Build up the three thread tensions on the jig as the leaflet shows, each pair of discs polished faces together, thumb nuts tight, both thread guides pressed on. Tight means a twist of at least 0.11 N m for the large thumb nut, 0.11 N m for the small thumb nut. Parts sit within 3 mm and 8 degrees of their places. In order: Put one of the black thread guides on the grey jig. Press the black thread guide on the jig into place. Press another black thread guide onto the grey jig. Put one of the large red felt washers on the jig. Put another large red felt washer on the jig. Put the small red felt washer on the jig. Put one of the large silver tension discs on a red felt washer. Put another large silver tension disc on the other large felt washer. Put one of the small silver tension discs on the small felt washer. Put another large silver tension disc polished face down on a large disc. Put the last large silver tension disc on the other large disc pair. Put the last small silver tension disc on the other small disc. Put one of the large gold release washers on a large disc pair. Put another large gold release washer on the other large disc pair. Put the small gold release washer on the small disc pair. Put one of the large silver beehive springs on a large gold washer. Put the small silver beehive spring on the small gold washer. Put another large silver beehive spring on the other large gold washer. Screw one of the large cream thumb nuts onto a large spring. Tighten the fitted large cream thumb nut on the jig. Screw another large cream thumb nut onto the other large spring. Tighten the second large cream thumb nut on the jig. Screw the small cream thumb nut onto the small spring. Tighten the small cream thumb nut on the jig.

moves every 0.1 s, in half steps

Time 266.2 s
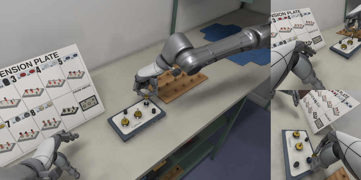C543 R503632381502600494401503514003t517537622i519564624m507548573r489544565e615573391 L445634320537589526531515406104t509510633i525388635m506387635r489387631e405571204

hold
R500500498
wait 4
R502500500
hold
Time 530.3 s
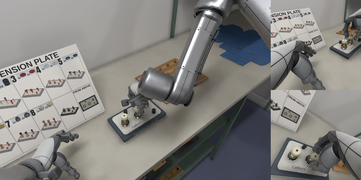C543 R494634367502600501459500591035t514525634i526576635m507577636r489543571e563531385 L445634320538589526531515406104t509510633i525388635m506387635r489387631e405571204

R504500499498408501500
R504500499498412501500e591512515
R504498499500428502500
R502496499500448502500
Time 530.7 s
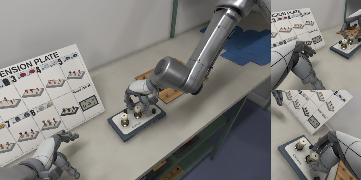C543 R494634367501600502417500556035t514525634i526576635m507577636r489543571e580533388 L445634320537589526531515406104t509510633i525388635m506387635r489387631e405571204

R502496499498472501500
hold
hold
hold
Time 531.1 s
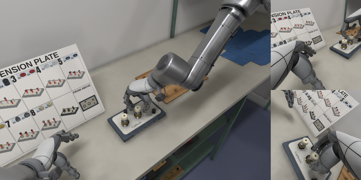C543 R494634367501600501409500541035t514525634i526576635m507577636r489543571e584533388 L445634320537589526531515406104t509510633i525388635m506387635r489387631e405571204

Rt500502500i500498500m500496499
Rt501504500i500496500m500494499
hold
Rt501504500i500496500m500495500
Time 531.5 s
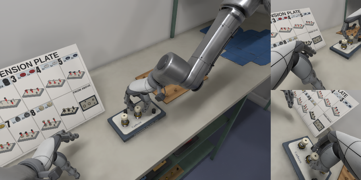C543 R494634367501600501409500541027t515529634i526573635m507572635r489543571e584533388 L445634320537589526531515406104t509510633i525388635m506387635r489387631e405571204

Ri500496500m500496500
Rt500503500m500496500
Rt500503500i500496500m499501500
Rt501503500i500496500
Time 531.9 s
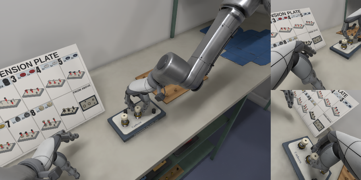C543 R494634367501600501409500541021t516532634i526568635m507570635r489543571e584533388 L445634320538589526531515406104t509510633i525388635m506387635r489387631e405571204

R502500499t501503500i500496500
Rt500499500i499500500m500499500
Rt500507498i499497499m500495499r500500499
Rt501513496i498494498m500493498r500500497
Rt501515495i499493497m500493497
Rt501517495i499492498m500492497r500500497
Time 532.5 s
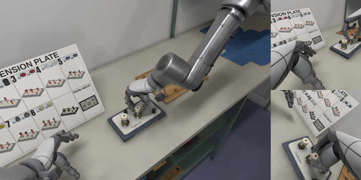C543 R494634367501600501409500541017t516534633i525567635m507569635r489543569e584533388 L445634320538589526531515406104t509510633i525388635m506387635r489387631e405571204

R502498500500504500500t501517495r500500497
R500498500500508500500t501517495i499491498m500492497r500500497
R500498498500516500500t501517494r500500497
R502498499502522500500t501518494r500501497
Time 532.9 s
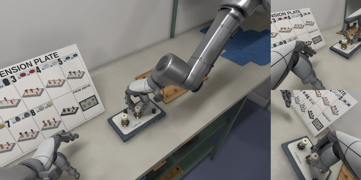C543 R494634367501600501412500547016t516534634i526566635m507568635r489543565e583533388 L445634320537589526531515406104t509510633i525388635m506387635r489387631e405571204

R502498499502526500500t501518494r500501497e476498498
R502498499500528500500t501520493i498491497m499490496r500501497
R502498500500528500500t502523492i497490496m499489495
R502498500500528500500t502525490i497488495m499487494r500501498
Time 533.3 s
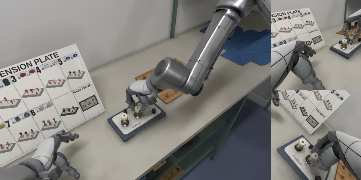C543 R494634367501600501420500561016t516535633i527565635m507568635r489545562e578533388 L445634320538589526531515406104t509510633i525388635m506387635r489387631e405571204

R502498500500528500500t502525490m500488495
R502498500500528500500t502525490i497489496r500502499e465494494
R500498500502528500500t502525490
R500498500502530500500t502525490
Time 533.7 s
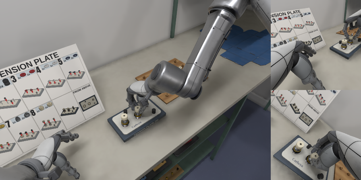C543 R494634367500600500433500574015t516535634i527565635m507568635r489546560e572532387 L445634320538589526531515406104t509510633i525388635m506387635r489387631e405571204

R502498500500526500500t502526490m499488495
R503498503500520500500t502526490
R505500505500514500500t502525490
Rt503527490i497490497m499485494
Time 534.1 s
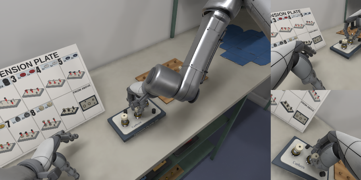C543 R493634366500600501446500584014t516535633i526563634m507569635r489547560e568533387 L445634319538589526531515406104t509510633i525388635m506387635r489387631e405571204

Rt503527490
Rt503526490
Rt503526490
Rt501514496i499495498m500492497
Rt500501500i500501500m500499500
Rt500499500m500501500
hold
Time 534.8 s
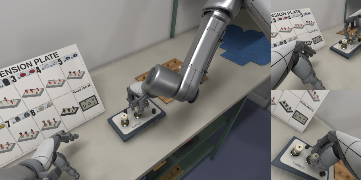C543 R493634366500600500447500585017t516533634i527564635m507570635r489547560e568533386 L445634320538589526531515406104t509510633i525388635m506387635r489387631e405571204

R505500503t500500499i499501500m500501500
Ri499501500m500501500
Rt500497499i499504499m500505500
Rt499493500i500510499m500508500r500498505
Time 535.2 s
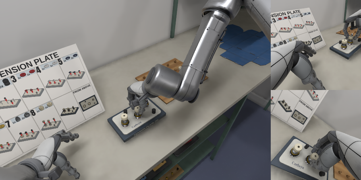C543 R494634367500600500448500585022t515531634i526568635m507571635r489547560e568533386 L445634320538589526531515406104t509510633i525388635m506387635r489387631e405571204

Rt499492500i499511499m500506500r500497507
Rt499495501i500507501m500502500r500497507
Rt500499501i500501501r500499506
Rr500500504
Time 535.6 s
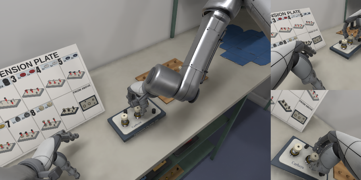C543 R494634367500600501448500585037t514524634i526578635m507577635r489543567e568533386 L445634320538589526531515406104t509510633i525388635m506387635r489387631e405571204

Rt500501500r500500503
hold
hold
R502482499
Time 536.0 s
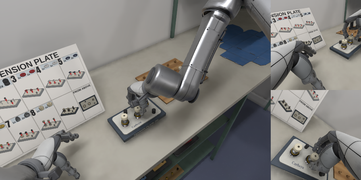C543 R494634367500600501447500585035t514525634i526576635m507577635r489543571e568533386 L445634320538589526531515406104t509510633i525388635m506387635r489387631e405571204

R504466501e511470488
R510452511
R519448523
R533460545
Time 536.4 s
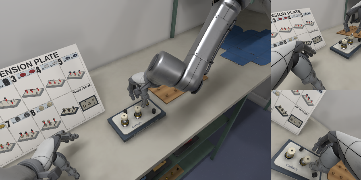C543 R496624370500600501447500585035t514525634i526576635m507576635r489543571e575526384 L445634320538589526531515406104t509510633i525388635m506387635r489387631e405571204

R543482562500498498500t500502500i500498500m500499500
R545494568500496500500t500501500i500499500e586522512
R546498566t501507498i499496499m500497499r500500499
R548498567500498500500t500501500i500499500m500499500r500500501
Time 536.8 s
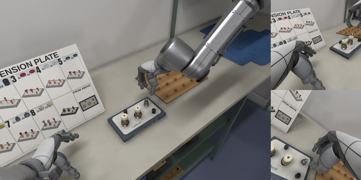C543 R505623384500600500446500584029t515529633i525573635m507575635r489543571e592528386 L445634320538589526531515406104t509510633i525388635m506387635r489387631e405571204

R548498565e578528502
R547498562502498500500t500508498i500496499m500496499r500500499
R546502564502498500500t500499500i500499500m500499500r500500499
R544502566500498500500t500502500i500499500m500499500
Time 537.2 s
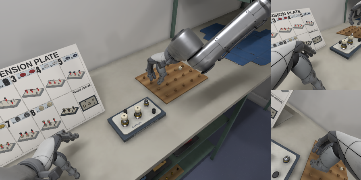C543 R515624398501600501444500583024t516531633i526571635m507572634r489543571e608533385 L446634320537589526531515406104t509510633i525388635m506387635r489387631e405571204

R544502564500498500500t500509498i499495499m500496499r500500498e555522493
R545498560500498500500t500499500i500501500m500500501r500500501
R548498559t500508498i499496499m500495499r500500499
R547496561502498500500t499493502i501503501m500502501r500500502
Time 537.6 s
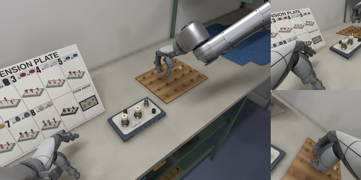C543 R524624411501600500443500582018t516535632i525569634m507570634r489543570e619536383 L446634320537589526531515406104t509510633i525388635m506387635r489387631e405571204

R547496562
R548496565500498500500
R549498563500498500500
R547498562502498500500e529518492
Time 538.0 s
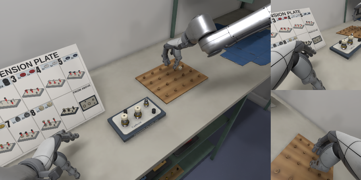C543 R532624423501600500442500581026t515530634i526571635m507572635r489543572e627537380 L446634320537589526531515406104t509510633i525388635m506387635r489387631e405572204

R545496562502498500500
R545496562500498500500
R545496560
R543496560502498500500
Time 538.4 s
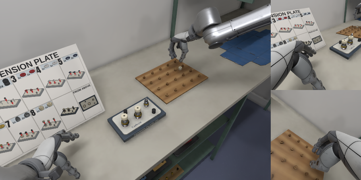C543 R543623437501600500440500580026t515529634i526572635m507572635r489543572e632540378 L446634320537589526531515406104t509510633i525388635m506387635r489387631e405571204

R541500559502498500500
R539514552502498500500
R535532543
R523546526
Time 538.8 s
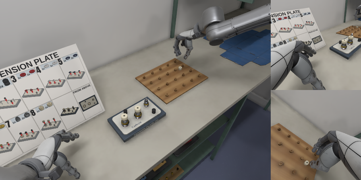C543 R550628448501600501439500579026t515529634i526572635m507572635r489543572e632541379 L446634320537589526531515406104t509510633i525388635m506387635r489387631e405571204

R510550511500500500500
R502542500
R500532498
R501520496
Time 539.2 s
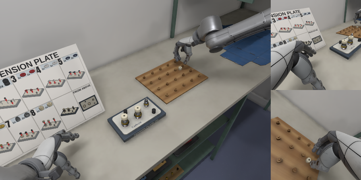C543 R551637449501600500439500579026t515529634i526572635m507572635r489543572e630545381 L446634320537589526531515406104t509510633i525388635m506387635r489387631e405571204

R501514496
R501510496
R500510498
R500508498
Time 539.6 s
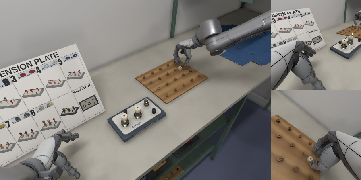C543 R551640449501600500439500579026t515529634i526572635m507572635r489543572e630546382 L446634320537589526531515406104t509510633i525388635m506387635r489387631e405571204

R500506498
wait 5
R499498498
hold
hold
R501496496
